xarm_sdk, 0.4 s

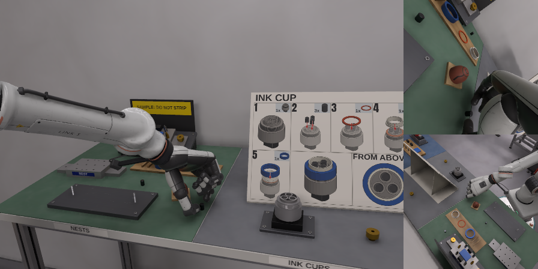R 566 -61 887, 9 -42 -91, 98 21 0, 19, tips 24 38 154, 24 96 156, 9 62 105, -14 57 94, -30 55 85. Camera -6 -560 1350, 72 62 -33, 64 -77 -6
arm.set_servo_cartesian([566.2, -61.1, 887.0, 180.0, 25.1, 102.0])
arm.set_gripper_position(121)
arm.move_thumb(24.1, 37.9, 154.4)
arm.move_index(24.2, 95.7, 156.5)
arm.move_middle(9.2, 61.6, 105.0)
arm.move_ring(-14.1, 57.0, 94.3)
arm.move_little(-29.9, 55.2, 85.0)

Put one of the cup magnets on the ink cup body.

arm.set_servo_cartesian([565.9, -61.3, 881.7, 180.0, 25.2, 102.1])
arm.move_thumb(24.2, 37.7, 154.4)
arm.move_index(24.2, 96.0, 156.4)
arm.move_middle(9.1, 61.6, 104.9)
arm.move_ring(-14.3, 57.1, 93.9)
arm.move_little(-29.8, 54.7, 85.1)
